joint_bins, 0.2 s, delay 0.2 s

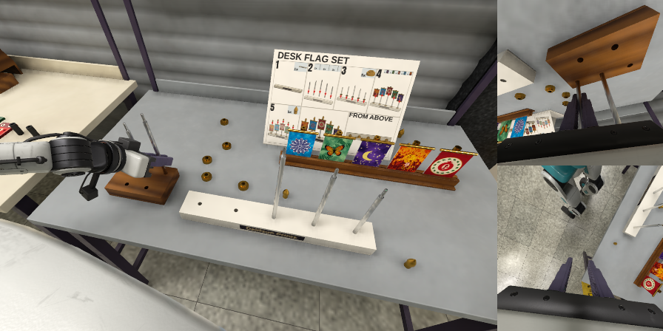R joints 135 80 -99 121 -64 115 -73, 300 -361 338, 0 1 -100, 87 50 0, 38. L joints 85 97 -118 121 29 -27 60, 453 440 77, 71 -2 -71, 3 100 0, 9. Torso joints 349. Base. Head 25 48. Camera 142 33 556, 61 28 -74, 42 -91 0

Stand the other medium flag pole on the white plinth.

128 128 128 128 128 128 128 76 127 134 141 134 149 120 110 0 128 128 128 128 128 128
